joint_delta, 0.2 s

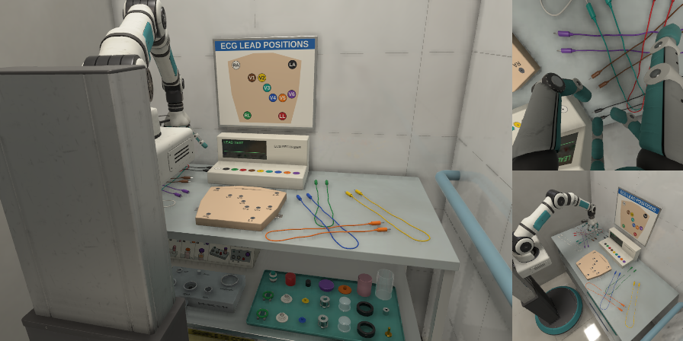R joints -17 60 67 0 52 4, 704 197 160, 0 0 -100, 97 22 0, 40, tips 0 -28 132, 110 -36 132, 16 23 133, -16 22 132, -109 -35 132. Torso joints 869. Base. Camera -581 -437 570, 91 22 -35, 23 -97 -3

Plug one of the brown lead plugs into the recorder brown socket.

R500496503500501500500t500499500i504498496m501500499r499500500l495499495 T475 B500500500
